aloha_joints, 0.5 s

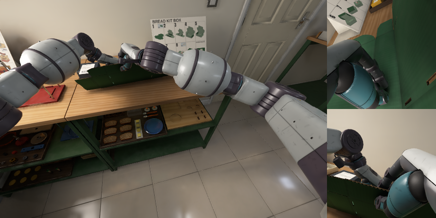R joints 97 37 -65 113 23 -57 77, 820 45 1020, 41 46 -79, 87 6 49, 0, tips 23 52 151, 30 69 153, 6 71 153. L joints 110 24 -74 52 101 -65 -46, 965 102 873, -1 0 -100, -41 91 0, 5, tips 21 -45 153, 30 -70 155, 6 -70 154. Torso joints 369. Base. Camera 232 -18 1319, 67 -16 -73, -23 -97 0
[1.920, 0.425, -1.289, 0.904, 1.755, -1.129, -0.798, 0.04, 0.021, -0.045, 0.153, 0.030, -0.070, 0.155, 0.006, -0.070, 0.154, 1.696, 0.641, -1.131, 1.973, 0.406, -0.987, 1.345, 0.00, 0.023, 0.052, 0.151, 0.030, 0.069, 0.153, 0.006, 0.071, 0.153, 0.369, 0.000, 0.000, 0.000]

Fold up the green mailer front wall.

[1.937, 0.433, -1.283, 0.918, 1.748, -1.146, -0.777, 0.09, 0.023, -0.041, 0.154, 0.030, -0.073, 0.155, 0.006, -0.071, 0.155, 1.698, 0.641, -1.131, 1.971, 0.411, -0.990, 1.343, 0.00, 0.025, 0.072, 0.143, 0.029, 0.053, 0.147, 0.007, 0.065, 0.151, 0.369, 0.000, 0.000, 0.000]
